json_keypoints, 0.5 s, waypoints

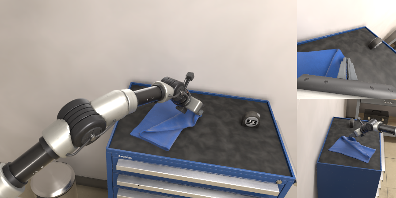R 596 629 1007, 46 52 -71, 79 -61 6, 3. Camera 473 -273 1721, -8 79 -60, 99 15 6
{"arm": {"points": [540.3, 566.3, 1092.7, 586.9, 636.3, 1006.3, 605.2, 622.0, 1007.7]}}

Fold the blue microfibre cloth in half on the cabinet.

{"arm": {"points": [468.4, 588.0, 1161.5, 522.1, 652.9, 1075.3, 539.3, 642.8, 1080.9]}}
